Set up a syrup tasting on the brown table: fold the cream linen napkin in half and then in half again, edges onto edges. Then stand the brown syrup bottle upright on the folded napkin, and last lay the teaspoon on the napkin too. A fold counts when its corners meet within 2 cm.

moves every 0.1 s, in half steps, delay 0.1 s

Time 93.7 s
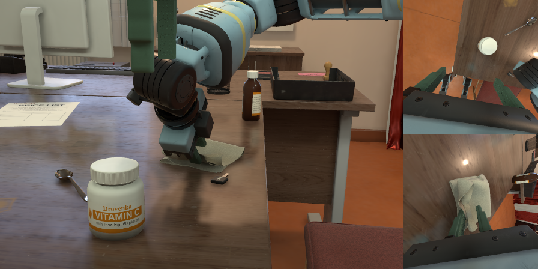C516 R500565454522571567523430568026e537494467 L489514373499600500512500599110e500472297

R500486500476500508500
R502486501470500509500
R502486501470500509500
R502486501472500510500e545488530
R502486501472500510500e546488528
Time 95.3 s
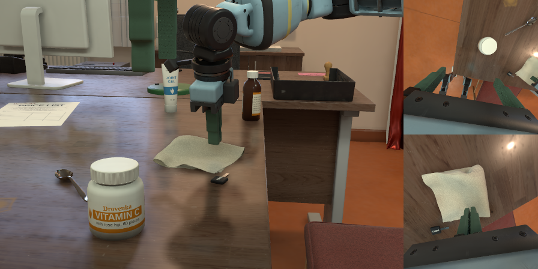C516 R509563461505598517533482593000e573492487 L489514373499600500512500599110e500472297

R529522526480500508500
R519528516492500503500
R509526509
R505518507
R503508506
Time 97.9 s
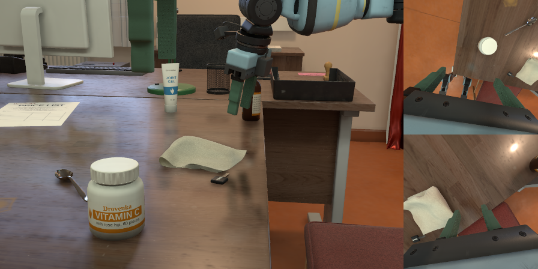C516 R521553490484597517553494585048e607496488 L489514373499600500512500599110e500472297

R528486576517522520506
R528484576517522520500
R528486576519524519506e544514485
R528486576519524519500
R530484577517524520506
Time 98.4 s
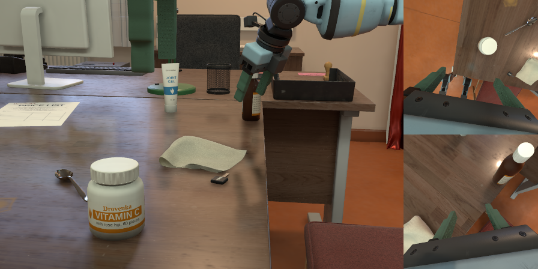C516 R529549511472589537571493570067e621499485 L489514373499600500512500599110e500472297

R530484577517524520500
R528484576518524521507e527510487
R528486576519522519500e524514488
R529486569518522518500e519512490
R518490543510514512500e510510494
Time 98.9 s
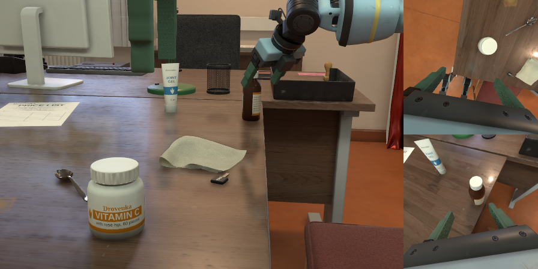C516 R536545532467575558586498552080e629502481 L489514373499600500512500599110e500472297

R506496514
hold
hold
R488526514
R478552529500500500495
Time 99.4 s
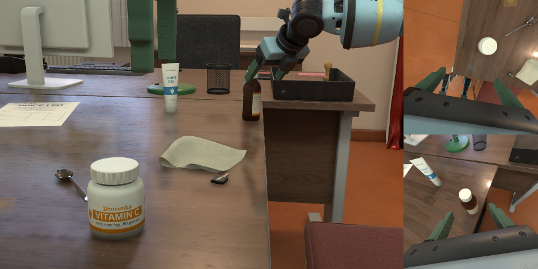C516 R539544538467571563589500546080e631503480 L489514373499600500512500599110e500472297

R475560539
R478552543500500500495
R482538535
R487526525
R494514512
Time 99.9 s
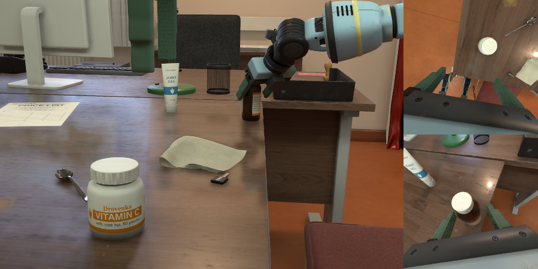C516 R533557547467571563589500546071e621501484 L489514373499600500512500599110e500472297

hold
hold
R501500498500500500460
R500500500500500500460
R500500500500500500460
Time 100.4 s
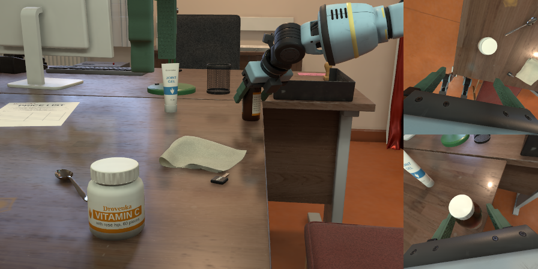C516 R532559549467571563589500546064e619501485 L489514373499600500512500599110e500472297

R500500500500500500460
R500500500500500500490
R500500500500500500490
R500498500500500500490
R500488500
R501474498
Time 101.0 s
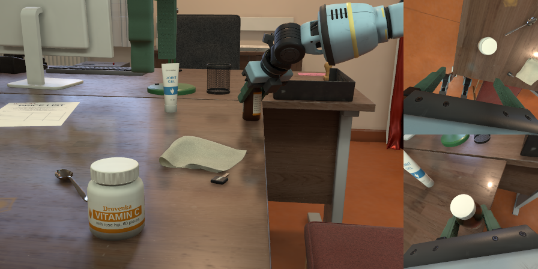C516 R532558549467571563589500546047e619501485 L489514373499600500512500599110e500472297

R501456498e512506495
R500446500e512508495
R500464500
R500488500
hold
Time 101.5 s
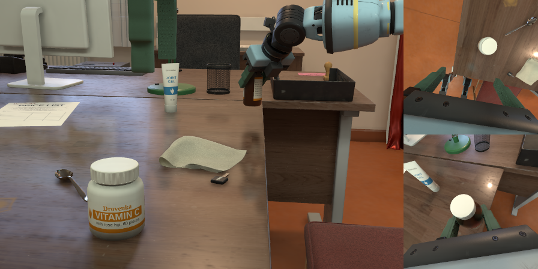C516 R532549549467571563589500546047e621501484 L489514373499600500512500599110e500472297

hold
R486498457500502500500
R475496415
R468494398502504501500
R468496400e487502504
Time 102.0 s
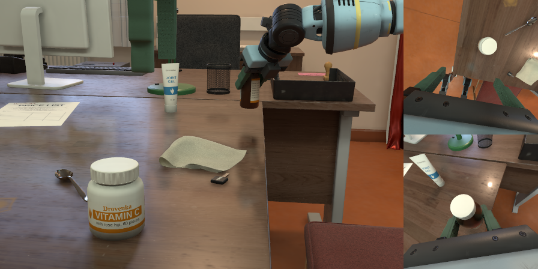C516 R529548537468570563589500545047e621501484 L489514373499600500512500599110e500472297

R469498400500504500500e476502508
R468498400
R469496398500502500500
R469498398500504500500
R468498400
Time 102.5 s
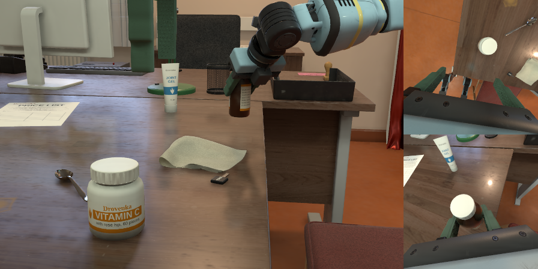C516 R521548510470570565591500542047e614500486 L489514373499600500512500599110e500472297

R469498400498502499500
R468496400498504499500
R468496400500504500500
R468496400
R468496400500502500500e387472491
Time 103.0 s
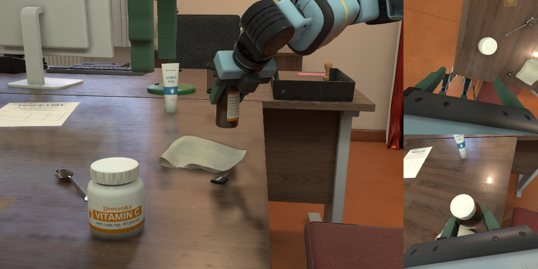C516 R512547482472570565592500539047e593495489 L489514373499600500512500599110e500472297

R468498400500504500500
R468500405500504500500
R478522425
R486540452
R492544476
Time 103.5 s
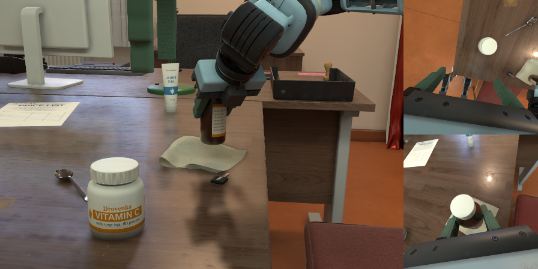C516 R505550459474570566593500537047e564490484 L489514373499600500512500599110e500472297

R497540494
R500530500e493508496
R500520500500500500527e491500495
R500508500
hold
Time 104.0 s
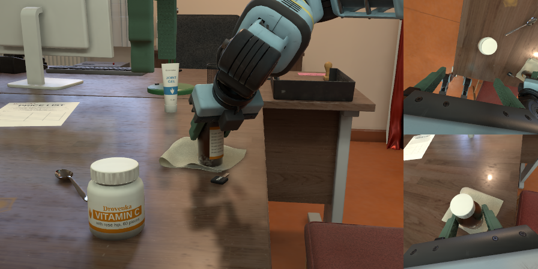C516 R504558457474570566593500537058e558492481 L489514373499600500512500599110e500472297

R500500500
hold
hold
hold
hold
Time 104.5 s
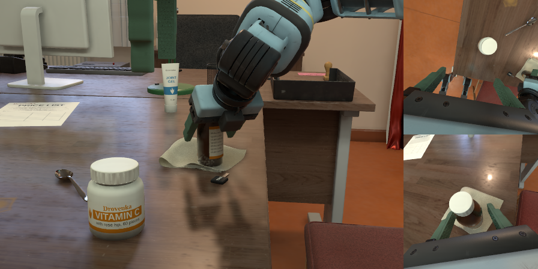C516 R504558457474570566593500537074e558492481 L489514373499600500512500599110e500472297

hold
hold
hold
hold
R503462495
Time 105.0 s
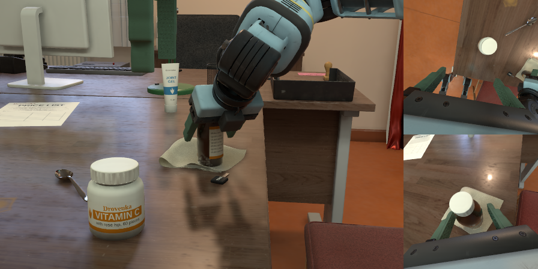C516 R505558457474570566593500537074e558492481 L489514373499600500512500599110e500472297

R506424489498500499500
R506404489493498496500
R499406493486496493495e529460509 Le500500500
R474422484479494489500
R446446470473492486493
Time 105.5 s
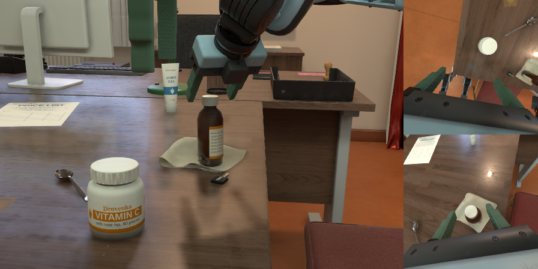C516 R504538454475576560592500539069e563486483 L489514373499600500512500599110e500472297

R422472455472492485500
R411494449473492486492
R406504447473490486500e426486455
R406508447473490486491
R411522447473492486500
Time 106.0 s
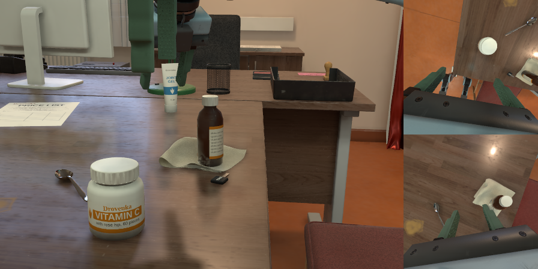C516 R482533442483592537589498546047e550480475 L489514373499600500512500599110e500472297

R415540447472492485492
R423556449471490487500
R428568451472490488491
R433574452473490486500e441538440
R438568454473492486500
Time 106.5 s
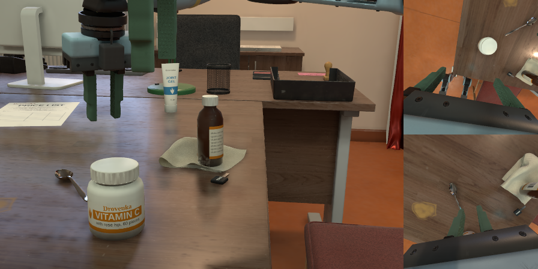C516 R460546427495599510584499554028e532486462 L489514373499600500512500599110e500472297

R462544473483496493500
R489520492
hold
hold
hold
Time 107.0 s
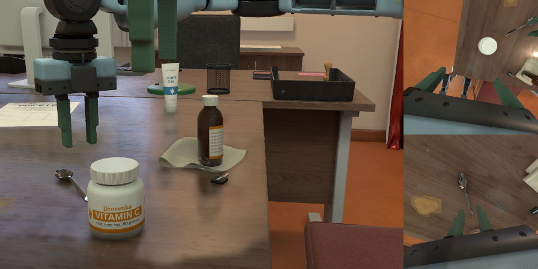C516 R454553422499600500583501556028e525491453 L489514373499600500512500599110e500472297

hold
R501502503
hold
R499502502
R499500502
hold
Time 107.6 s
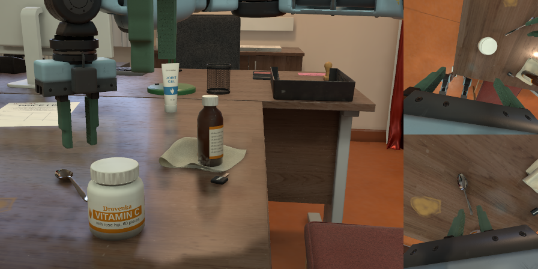C516 R454554423499600500583501556028e525492453 L489514373499600500512500599110e500472297

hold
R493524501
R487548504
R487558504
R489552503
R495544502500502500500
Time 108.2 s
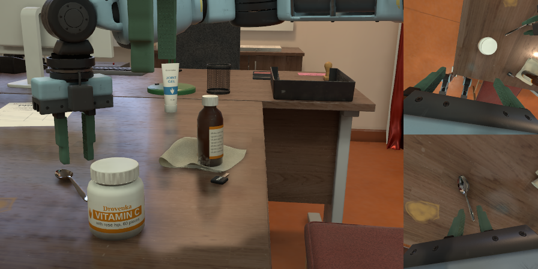C516 R452562423499600500583501556028e523496451 L489514373499600500512500599110e500472297

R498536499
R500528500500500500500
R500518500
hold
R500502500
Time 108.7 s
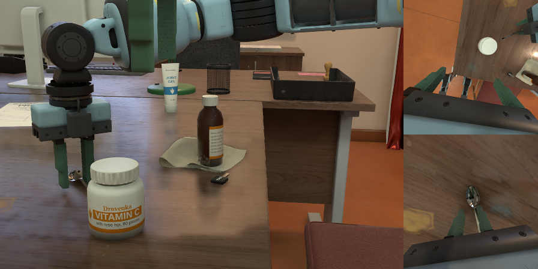C516 R451571424499600500583500556028e523501449 L489514373499600500512500599110e500472297

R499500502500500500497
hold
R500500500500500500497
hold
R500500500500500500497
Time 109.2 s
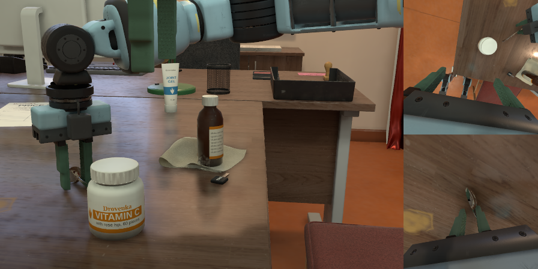C516 R451571424499600500583500556023e523501449 L489514373499600500512500599110e500472297

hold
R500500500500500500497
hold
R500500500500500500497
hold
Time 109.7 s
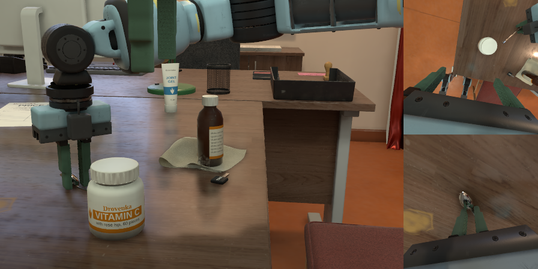C516 R451571424499600500583500556017e523501449 L489514373499600500512500599110e500472297

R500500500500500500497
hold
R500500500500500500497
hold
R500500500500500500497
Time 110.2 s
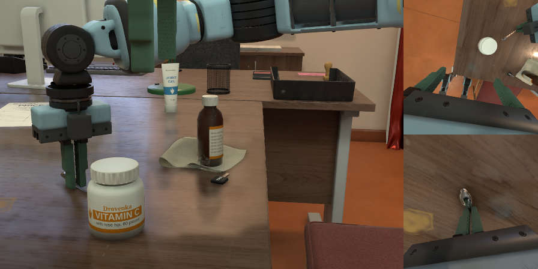C516 R451571424499600500583500556006e523501449 L489514373499600500512500599110e500472297

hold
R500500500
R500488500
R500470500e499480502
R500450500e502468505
